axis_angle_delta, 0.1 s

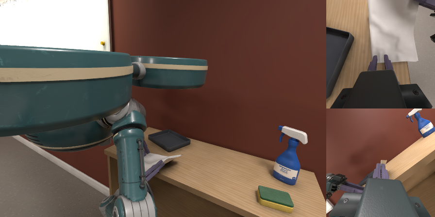R 200 -205 62, 95 -20 24, 2 -74 -67, 2. L 300 -53 16, 1 -57 -82, -100 -2 0, 20. Camera -303 -513 459, 82 50 -27, 53 -85 3

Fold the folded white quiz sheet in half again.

right position: 0.4 1.5 1.3; rotation: -1.00 -0.03 0.00 14.8; gripper: 0.0
left position: 0.5 0.1 -0.4; rotation: 0.90 -0.10 0.42 0.5; gripper: 2.0
